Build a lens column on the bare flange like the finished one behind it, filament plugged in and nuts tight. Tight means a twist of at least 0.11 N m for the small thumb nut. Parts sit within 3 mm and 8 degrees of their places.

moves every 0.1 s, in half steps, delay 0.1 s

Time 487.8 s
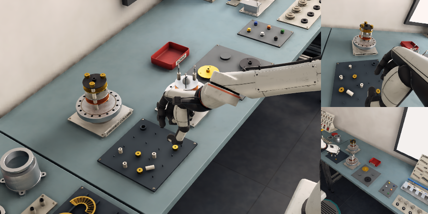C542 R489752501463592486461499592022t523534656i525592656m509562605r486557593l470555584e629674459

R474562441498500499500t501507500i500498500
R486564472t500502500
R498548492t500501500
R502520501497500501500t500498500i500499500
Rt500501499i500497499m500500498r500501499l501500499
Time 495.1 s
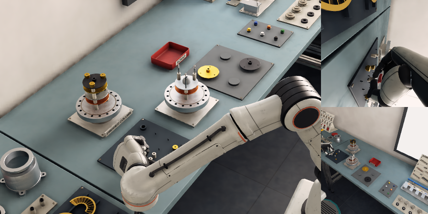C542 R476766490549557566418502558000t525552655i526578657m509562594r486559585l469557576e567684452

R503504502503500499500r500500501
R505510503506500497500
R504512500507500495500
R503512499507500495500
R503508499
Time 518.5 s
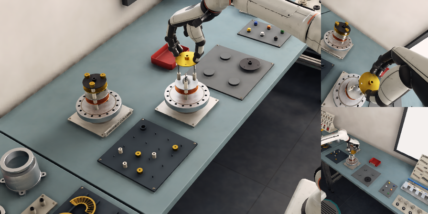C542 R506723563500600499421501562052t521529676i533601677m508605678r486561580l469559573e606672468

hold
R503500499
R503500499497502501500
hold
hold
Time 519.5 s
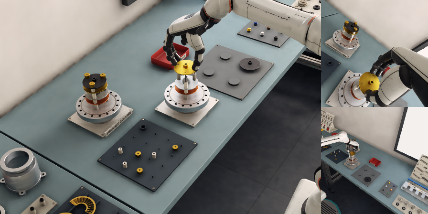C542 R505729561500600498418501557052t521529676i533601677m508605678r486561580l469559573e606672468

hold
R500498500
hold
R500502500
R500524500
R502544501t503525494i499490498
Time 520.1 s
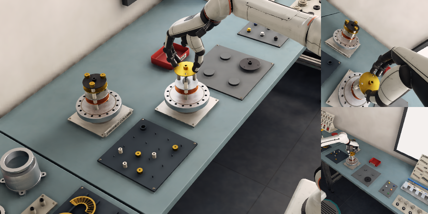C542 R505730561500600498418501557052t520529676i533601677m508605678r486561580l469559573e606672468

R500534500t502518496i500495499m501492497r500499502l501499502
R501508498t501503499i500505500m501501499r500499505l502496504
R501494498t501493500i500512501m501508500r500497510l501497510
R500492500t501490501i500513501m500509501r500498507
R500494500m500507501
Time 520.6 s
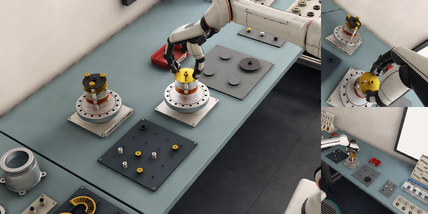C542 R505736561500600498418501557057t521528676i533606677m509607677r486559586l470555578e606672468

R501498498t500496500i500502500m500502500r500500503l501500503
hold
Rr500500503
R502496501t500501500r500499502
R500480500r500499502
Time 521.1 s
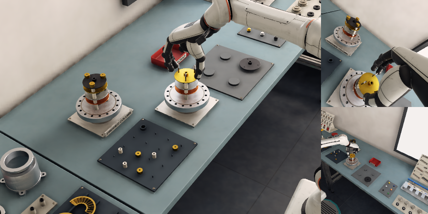C542 R505736561500600498418501557073t521519676i533613678m509613678r486558592l470555585e606672468

R498460499
R499446497
R500446496
R502466497
hold
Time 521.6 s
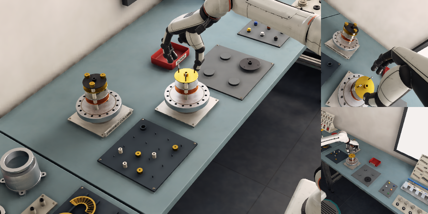C542 R504726561500600499418500557072t521520676i533613678m509613678r486557594l470555585e606672468

hold
R500498500
hold
Rt500496501i499505501m499493498
Rt500485502i496517502m498475484
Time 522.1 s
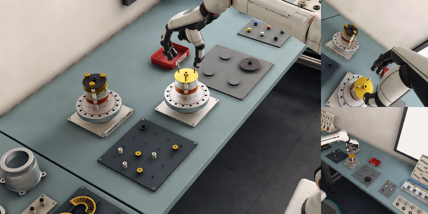C542 R504724561500600499418501557072t521520676i533613678m509613678r486557594l470555585e606672468

Rt500474501i493525501m498457459
Rt500476499i492523498m501460441
Rt500481497i492516496m501481453
Ri497509497m501494479
Ri498504499m501498491
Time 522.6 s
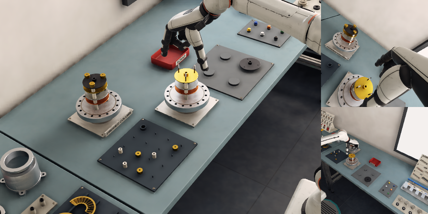C542 R504724561500600498418501557093t521489677i523645678m508563615r486557594l470555585e606672468

Rm500499494
R502496497t500502501i499497501
R497482485496500502500t500508502i499492502
R491470467493500505500t500512501i499486501
R480484443491500508500t500512501i500486501
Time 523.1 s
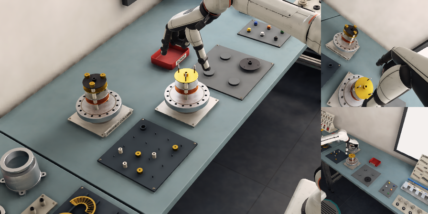C542 R504723560499600497418501557094t521487676i521644678m508562605r486557594l470555585e606672468

R471510421488500509500i500490500
R469538413486500508500i500489500
R470552414488500509500t500504498i500490499
R471560417487500511500t500508499i500490500
R471558417485498510500t500510500i500488500
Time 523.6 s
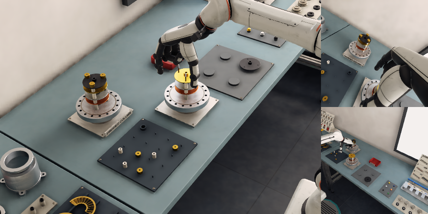C542 R496728539492599487418500557070t521501677i521622678m508562605r486557594l470555585e611672462

R468558418485498510500t500512500i500487500
R467556419487500511500t500511500i500488500
R466556421486500513500t500510500i500488500
R467556424484500512500t500510500i500488500
R469562429485500510500t500510500i500488500
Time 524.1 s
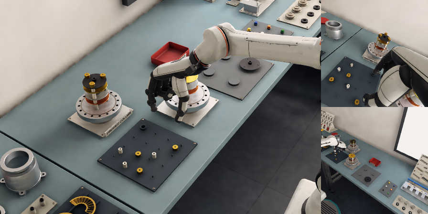C542 R487743516483595475417500556043t521518677i521604678m508562605r486557594l470555585e616672459

R472568440487500511500t500511500i500493500
R484568463488502509500t500511500i500494500
R497562485492502507500t500512500i500496500
R504538498t500511500
R503512502498500503500t501506499i501491498m500500499r500500499l500500499
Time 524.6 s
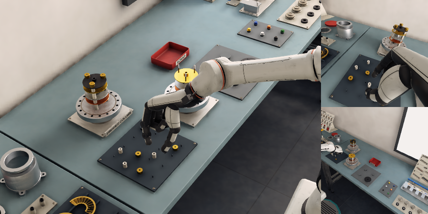C542 R481761502476591465417500556019t521536677i522591678m509562605r486557594l470555585e614672461

Rt500501500i500499500m500500501r499500500l500500499
Rt500502499i500498499m500500501
R500500500t500501500i499503500r500500501l500500501
R494512499t500502500i499502500
R489522499
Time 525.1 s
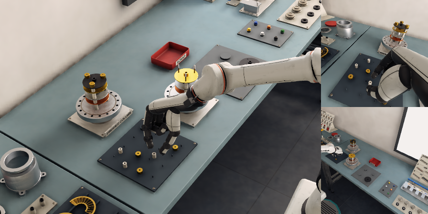C542 R481763502475590464417500556010t522542676i522587677m509562606r485557594l470555584e614672461

R492526498
R499522502t500502500i500499500
R502514501t499504500i500497500
R502506501
Rt499504500i500497500
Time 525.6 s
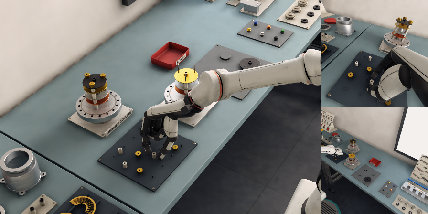C542 R480769502475590464417500556008t522545676i522587678m509562606r486557594l470555585e610672463

R501502503t500504500i500497500
Ri500497500
R502502501t499504500i500496500
Rt499504500
Rt499505500i500496500
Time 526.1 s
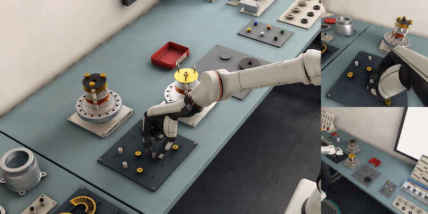C542 R480769502475590464417500556001t522550677i522582678m509562606r486557594l470555585e610672463

Rt499501499i500501500
R500500500t499505498i501497499m500500499r500500498l501500499
R500492500t499508497i501493497m500500495r500500496l501500496
R502462505500494500500t500508498i501492498r500500496
R503432515500486500500t500504499i500496499m500500495r500500496l501501496
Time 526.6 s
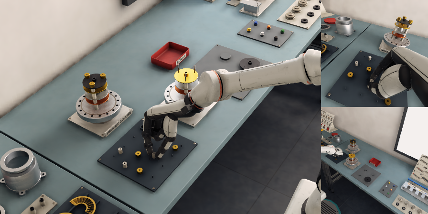C542 R480768502475590464417500556000t522552676i523581678m509562604r486557592l470555583e611672463

R511424541500478500500t501505499i501495499m500500495r500500496l501501496
R518426565500472500500t501506498i501494498r500500496
R523430585500470500500t501508498i501493498m500500496r500501496l500501497
R527436594498468499500t501509497i501492497m500500496r500501496l500501497
R529440595498468499500m500500496r500501496l500501497
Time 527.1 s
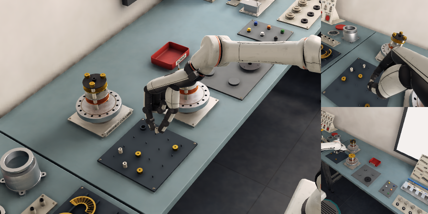C542 R482750515483590461408499539000t522552676i523580678m509562597r486557586l470557577e607672465

R528440596498470499500m500500496r500501496l500501497
R529438595498470499500m500500496
R528438592498468499500m500501497r499502498l500501498
R529440587498470499500
R530446581498472499500
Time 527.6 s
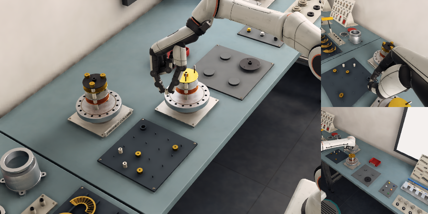C542 R490733539495590457401499511000t522552676i523580678m509563590r486559580l469559573e594676484

R528458576498474499500m500501499r500502499
R525472569498478499500
R523480566498480499500
R520500555498480499500
R515526543498482499500
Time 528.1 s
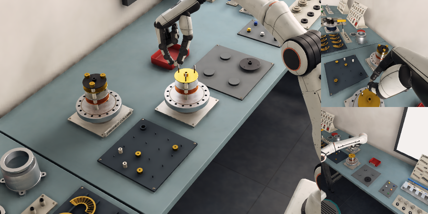C542 R496723559504590457401499489000t522552676i523580678m509565589r486561579l469559572e583688507

R510528524498488499500
R505512507t501508498i501493498
Rt501507498i501494498
Rt501504499i501497499m500499500
Rt500503499i500497499m500499502r500499502l501499502
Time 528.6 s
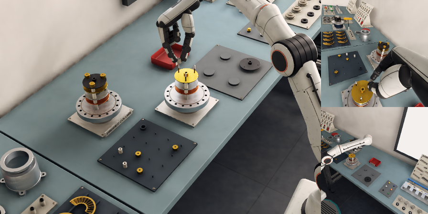C542 R498727565508590457402499480000t522552676i523580678m509565589r486561579l469559572e579696515

Rm500499504r500499503l501499503
Rm500499504r500499503l501499503
R499498497t501503499r499499502
hold
hold
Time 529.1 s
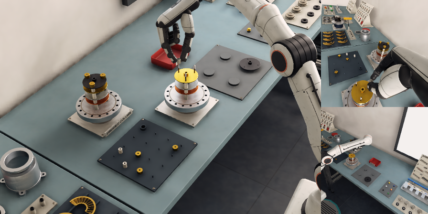C542 R498727565509590457402500480000t523552676i523581678m509563594r486559583l470558576e579696515

R501504498
R501510498
R501514498
R502514497
R501508498
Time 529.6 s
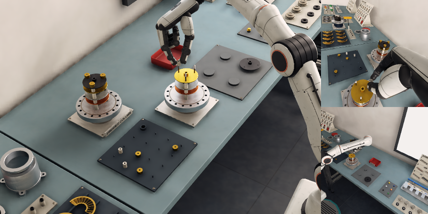C542 R498730565509590457402500480000t523552676i523581678m509563594r485559583l469558576e579696515

hold
hold
hold
R502522497
R503544495t500502500i500497499m500500501r500500501l500500501
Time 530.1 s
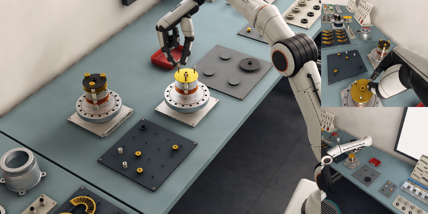C542 R498731565508590457402500480000t523552676i523581678m509563594r485559583l469558576e580695515

R502536497t500501500i500499500r500500501l500500501
R499510497t500499500i500501500m500500499r500500499l500500499
Rt500498500i500501500m500500499r500500499l501500499
R501498498t500498500i500502500
R501498498t500497500i500503500
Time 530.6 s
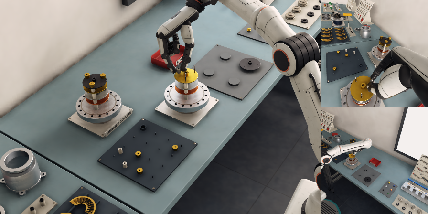C542 R498737565509590457402500480000t523551676i523582678m509563594r486559583l469558576e580694513

Rt500494500i499506500m500500502r500500502l500500502
Rt499493500m500498505r500499506l501499505
Rt498493500i499504500m500498506r500499506l501498506
R501494498t498495500m500498505r500499506l501499505
R502470501t498496500i500502500m499500503r500500503
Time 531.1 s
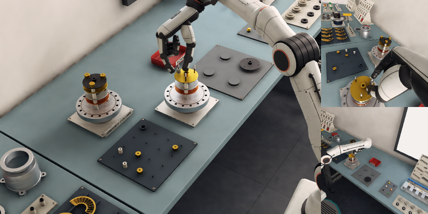C542 R498737565509590457402500480010t522543676i522588678m510561600r486558590l470556581e580694513

R499446497500502500500t499500500m499500503r500500503l500500502
R484442472500512500500t500502500m500500503
R465458444500524500500i499500500m500501503r500499502l501500501
R452488427502530501500l501500501
R448518422502532501500m500501502
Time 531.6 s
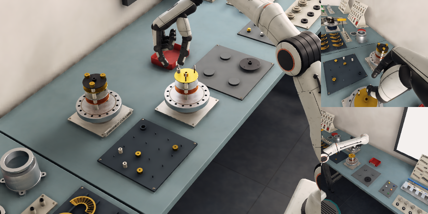C542 R492726558504590456400500491012t521542676i522590678m509561604r486557594l470556584e581690508

R443538417500532500500
R443542417502532501500
R443542417503534502500
R446542421502534504500
R447544419501532503500
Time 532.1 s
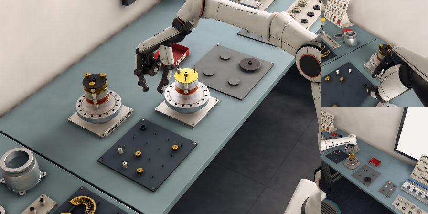C542 R478736539493590457402501517012t521543676i522590678m509562606r486557594l470556585e589678486

R446546417502534501500
R444542416503534502500
R443540417502532504500
R446546421501532503500
R452550431502532501500
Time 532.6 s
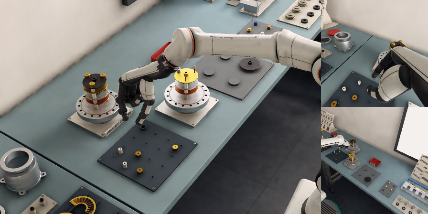C542 R463747518481590461411501546011t521543676i522590678m509562606r486557594l470556585e594674473

R467554453503526502500
R484556475502520504500
R498540492501512503500
hold
R503500499
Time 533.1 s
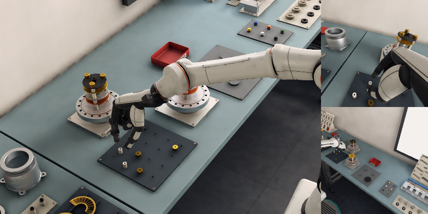C542 R456761508472590466423500563011t521543676i522590678m509562606r486557594l470556585e593674470

hold
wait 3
R503500502
hold
hold
hold
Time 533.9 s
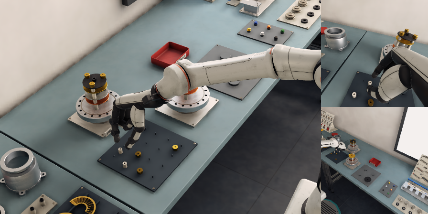C542 R456762508472590467423500563011t521543676i522590678m509562606r486557594l470556585e593674470

R494512499
R486526497
R489532499
R496524502t500501500i500498500
R501514503t500503500i500496500
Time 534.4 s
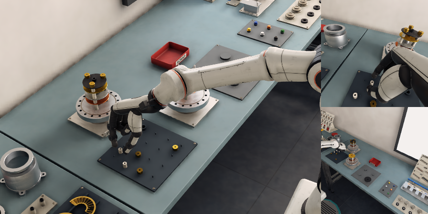C542 R454767508473590466422500563011t521543676i522590678m509562606r486557594l470556585e590675471

R502508501i500496500
R502504501t500503500i500495500
R502502501t500503500i501495500
Ri501495500
Rt500503500i501495500
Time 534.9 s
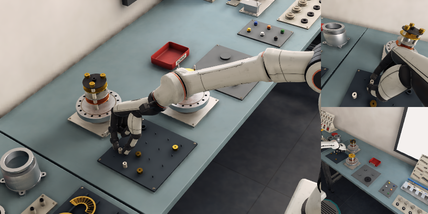C542 R453769508472590466422500563005t522546676i522583678m509562606r486557594l470556585e589675472

Rt499503500i500495500
R500502500t499504500i500495500
Rt499500500i500499500
R501500498t500504499i501496498m500500498r500500499l500500499
R503494499t500508498i501493497m500500495r500500496l500500496
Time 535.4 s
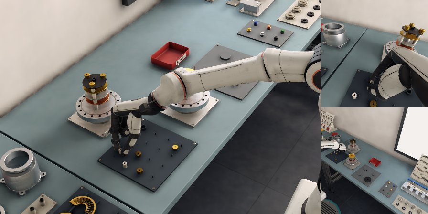C542 R453769508472590466423500563001t522547677i523578679m509562606r486557594l470556585e589675472

R506470501500502500500t501510497i502491497l501500496
R512446507500506500500t501506498i501495498m500500495r500500496l501501496
R528434523500510500500t501504499m500500495r500500496l501501496
R547436543500512500500t501505499m500500496r500500496
R562442556500512500500t502507498i501494498m500500496r500501496l500501497
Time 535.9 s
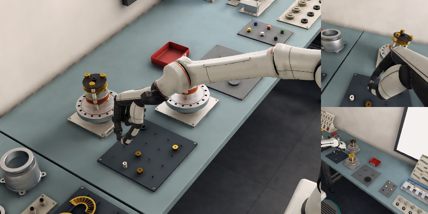C542 R457758512470590468426500568000t521549676i523577678m509562597r486557587l470557578e594674470

R571448561500512500500t502508498i501493498m500500496r500501496l500501497
R573452562501512498500t502509498i501492498m500500496r500501496l500501497
R571454561501512498500m500500496r500501497l500501497
R569454557501512498500i501491497m500501497r500501497
R569454557499512497500m500501497r499502498l500501498
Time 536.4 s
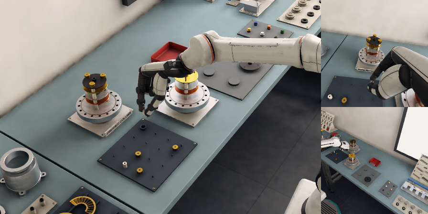C542 R476745528466590472435499576000t522550676i523577678m509562591r486558582l469558573e607672465

R570454563499512497500
R569454565501512498500
R568454566501512498500t502509497m500501499r500502499
R563454563501512498500
R565456564501512498500
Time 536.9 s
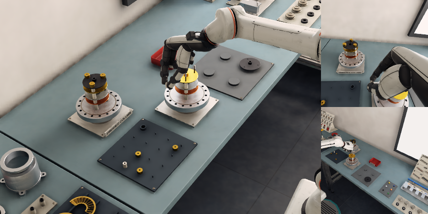C542 R494732546463589476444499583000t522549676i523577678m509564589r486560580l469559572e613672460

R567456564501514498500
R573464566501514498500
R570480563501512498500
R552506546499510497500
R531528527499506497500
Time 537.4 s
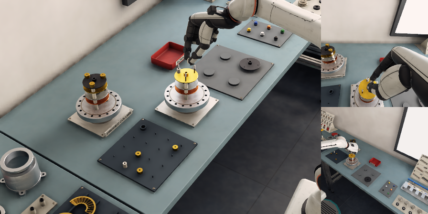C542 R512724563460589480455499589000t522549676i523577678m509564589r486561579l469559572e613672459

R512526511
hold
R501498498503502499500
Rt502506498i501495498
Rt501503499i500497499m500499502r500500501l501500502
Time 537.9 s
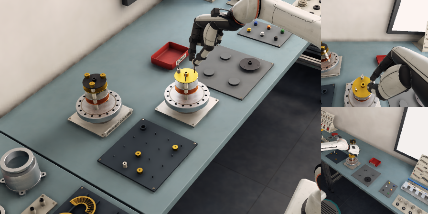C542 R515728565460590482457499590000t522549676i523577678m509564589r486561579l469559572e613672459

R500500500m500499504r500499503l501499503
Rm500499504r500499503l501499503
R500500500m500499503r500499502l501499502
R498500499
hold
